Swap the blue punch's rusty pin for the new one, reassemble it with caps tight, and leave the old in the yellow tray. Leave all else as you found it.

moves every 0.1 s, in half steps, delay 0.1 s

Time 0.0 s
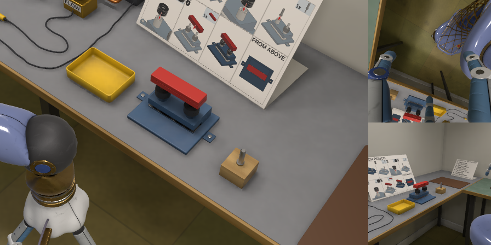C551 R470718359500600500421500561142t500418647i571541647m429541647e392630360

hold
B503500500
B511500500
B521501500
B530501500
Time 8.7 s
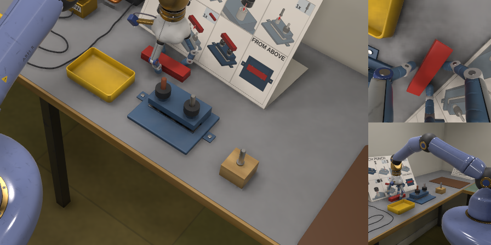C551 R511773516500600500560500580062t500460646i533519646m466520647e456679465

R497438493500566500500i499500500m501499500
R498438489500588500500t500501500
R499442483499598502500t500500501i499500500
R501450477499602502500t500504499i496497499m505497499
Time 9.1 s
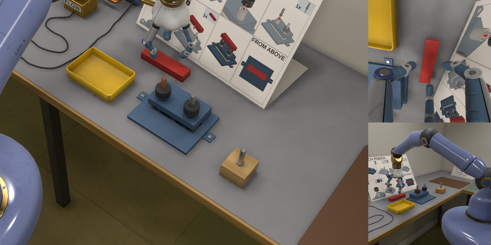C551 R510761515500600500588499548062t500461646i534520646m466519647e452673464

R500458471500602500500t500502500i499499500m501500500
R498466463500604500500t500501500
R496472455499604502500m499500500e468476498
R494482446497602501500m499500500
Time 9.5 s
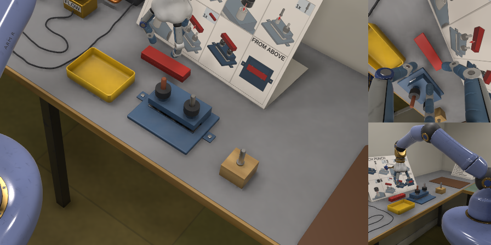C551 R510751508500600501596500473058t500463646i532518646m469518647e447666462

R493488441498600499500t500501500m501499500
R494496432500600500500i499500500
R495504427499602502500i500500501m501500500
R492510431499604502500t500504499i495497499m505498499
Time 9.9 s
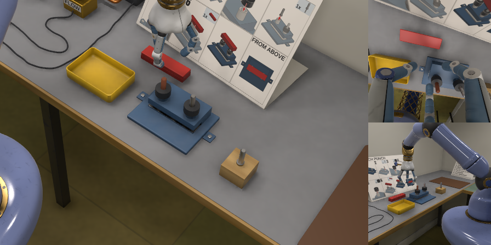C551 R509748496500600501551501414058t500463647i532519646m469518647e440661460

R491512440497600501500t500502500i498499500m501499500
R491522451497588501500t500504499i496497499m504497499e479510515
R496536466497574501500t500501500i499499500m501499500
R499544483498542499500t500503499i496498499m504498499
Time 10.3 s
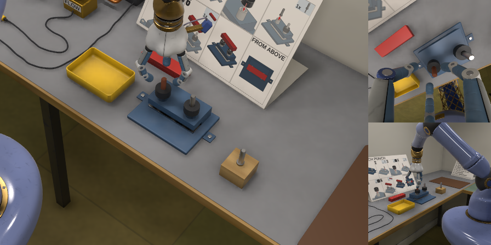C551 R508752482500600501480501402052t500466646i529517646m471517646e435659461

R499544494500514500500t500508498i489494497m510494497
R498528499t500503501i497498501m503499501
R500514500t500507501i495497501m505497501
Rt500508502i494497502m506497502
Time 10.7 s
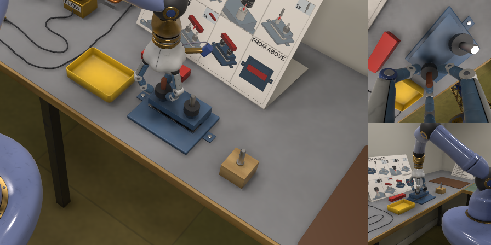C551 R508760480500600500461500408037t500472645i522513645m478513645e435663464

Rt500503499i496498499m504498499
Rt500509496i487493494m512493494
Rt500513493i482489490m516491491
R500498500500492500500t500512495i484490492m514492493
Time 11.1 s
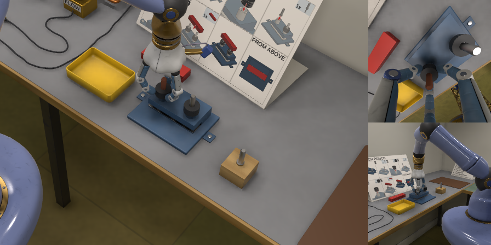C551 R508761480500600500461500408031t500475646i520512646m481511646e436663464

R502498501500450500500m513493494
R503498502500406500500
R502498504500384500500t500512495i486487492m516494493
R500498504500380500500t500514494i488483491m522496490
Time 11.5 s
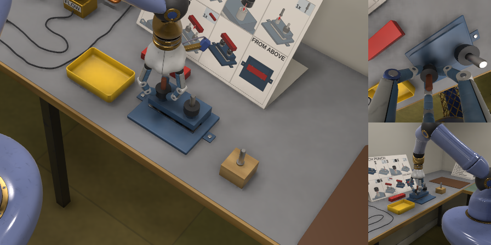C551 R508761480500600500496500400030t500476646i516515645m478507646e438661462

R501498503501380498500t500515493i488477489m525498489e518480476
R503498502502378501500t500515493i488474488m526500488
R503498502500378500500i486474487
R502498504501380498500
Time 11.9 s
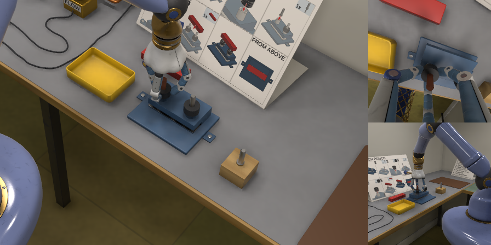C551 R508761480499600499576500435029t500477645i517516646m481507645e442657456

R501498506502380501500m523498490
R501498506502380501500
R501498506500380500500
R498498506500380500500e519494479
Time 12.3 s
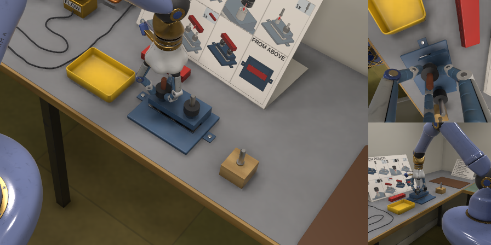C551 R508761479500600500598500518029t500476645i520514646m482508645e447653449

R498500506499380502500i482477486m521498490
R497498505499380502500
R495498504502380501500
R493500503502382501500
